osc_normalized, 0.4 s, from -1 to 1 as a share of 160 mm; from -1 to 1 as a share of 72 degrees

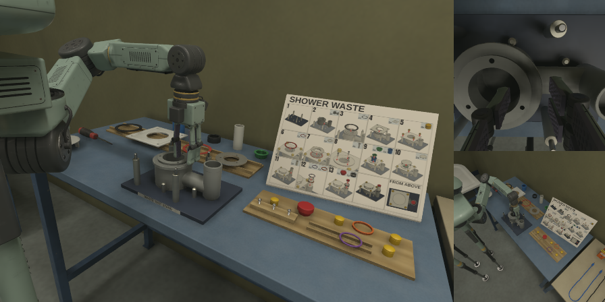R 522 -144 965, 1 1 -100, 0 -100 -1, 44. Base. Camera -6 -575 1252, 81 46 -37, 52 -85 7

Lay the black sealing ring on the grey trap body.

[0.188, 0.409, 0.197, 0.003, 0.001, -0.114, -0.47, 0.000, 0.000, 0.000]
